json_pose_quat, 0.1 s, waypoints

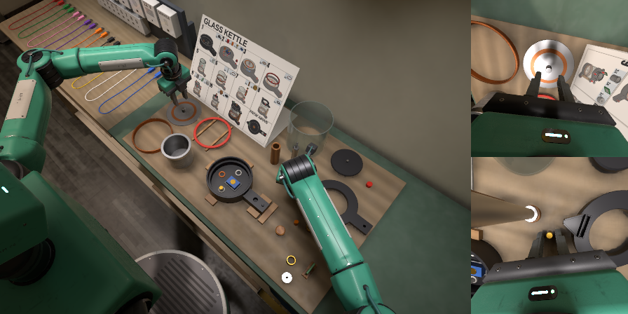R 620 -187 34, 26 9 -96, 34 -94 0, 25. L 619 334 81, 0 0 -100, 100 -4 -1, 34. Base. Camera 217 -350 916, 35 37 -86, 65 -75 -6
{"right": {"position": [0.620, -0.187, 0.034], "rotation": [0.023, -0.975, -0.173, -0.137], "gripper": 0.025}, "left": {"position": [0.619, 0.334, 0.081], "rotation": [0.003, -0.721, -0.693, 0.001], "gripper": 0.034}, "base": [0.000, 0.000, 0.000]}

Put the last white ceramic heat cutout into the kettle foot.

{"right": {"position": [0.620, -0.187, 0.032]}, "left": {"rotation": [0.001, -0.721, -0.693, 0.001]}}
